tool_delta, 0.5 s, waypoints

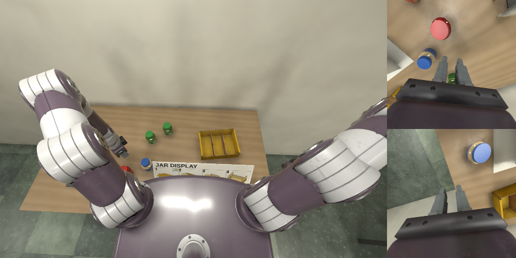R 418 753 187, 0 100 0, -98 0 18, 24. L -351 768 309, 0 100 2, -68 -1 73, 22. Base. Camera 913, 0 86 51, 100 0 0

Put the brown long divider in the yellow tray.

R500500500 L658554512492496565500 B500500500
